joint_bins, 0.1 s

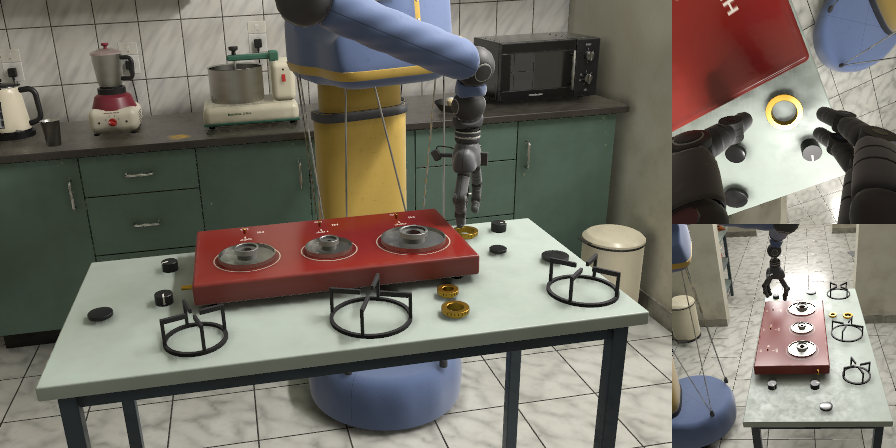R joints 85 25 -115 112 -67 -13 39, 600 -60 65, -1 -1 -100, -72 69 0, 84, tips 0 -54 177, 15 52 178, -15 52 178. Torso joints 868. Base. Camera 1953 -950 632, -87 35 -34, 39 92 -5

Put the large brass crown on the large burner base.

127 128 128 127 129 127 127 140 128 128 128 128 128 128 128 128 128 128 128 128 128
